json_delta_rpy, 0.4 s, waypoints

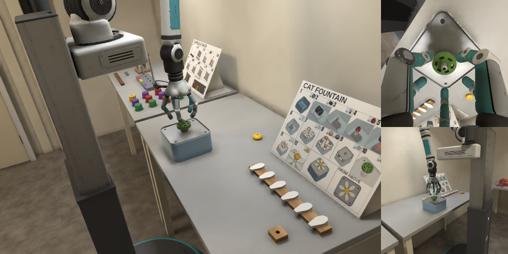R 322 87 167, 0 0 -100, 96 -29 0, 75, tips 0 -46 147, 43 -14 146, 27 37 147, -27 37 147, -44 -14 146. Base. Camera -122 -983 686, 36 82 -45, 87 -46 -14

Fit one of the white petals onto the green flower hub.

{"arm": {"position": {"x": 5.1, "y": -13.9, "z": 0.5}, "rotation": {"roll": -0.1, "pitch": 0.0, "yaw": 4.0}, "grip": 0.40, "thumb": {"thumb_x": 0.0, "thumb_y": 8.0, "thumb_z": 0.0}, "index": {"index_x": -6.0, "index_y": 2.0, "index_z": 0.0}, "middle": {"middle_x": -4.0, "middle_y": -6.0, "middle_z": 0.0}, "ring": {"ring_x": 4.0, "ring_y": -6.0, "ring_z": 0.0}, "little": {"little_x": 6.0, "little_y": 2.0, "little_z": 0.0}}, "base": {"forward": 0.0, "left": 0.1, "turn_left": 0.0}}
